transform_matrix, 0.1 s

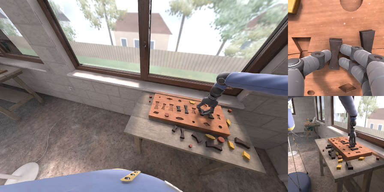R 790 -344 65, -1 -2 -100, -14 -99 2, 15, tips 0 -21 176, 15 17 178, -15 17 178. Base. Camera 135 17 790, 68 21 -71, 29 -96 -1
matrix: 0.990 -0.137 -0.011 0.790 -0.137 -0.990 -0.020 -0.344 -0.008 0.022 -1.000 0.065; gripper: 0.015; thumb: 0.000 -0.021 0.176; index: 0.015 0.017 0.178; middle: -0.015 0.017 0.178
base: 0.000 0.000 0.000

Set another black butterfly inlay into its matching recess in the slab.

matrix: 0.991 -0.137 -0.011 0.789 -0.137 -0.990 -0.020 -0.344 -0.008 0.021 -1.000 0.065; gripper: 0.021; thumb: 0.000 -0.025 0.176; index: 0.015 0.021 0.178; middle: -0.015 0.021 0.178
